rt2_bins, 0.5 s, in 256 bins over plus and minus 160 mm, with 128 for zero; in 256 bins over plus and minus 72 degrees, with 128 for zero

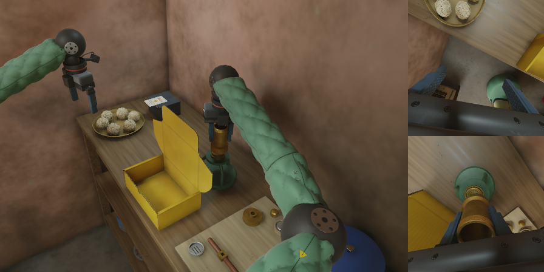R 876 188 186, 0 0 -100, 71 -71 0, 49. L 640 602 246, 0 0 -100, 0 -100 0, 110. Base. Camera 208 -312 804, 61 52 -59, 66 -75 3

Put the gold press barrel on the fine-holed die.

0 133 135 122 128 128 131 166 128 127 128 128 128 128 0 128 128 128
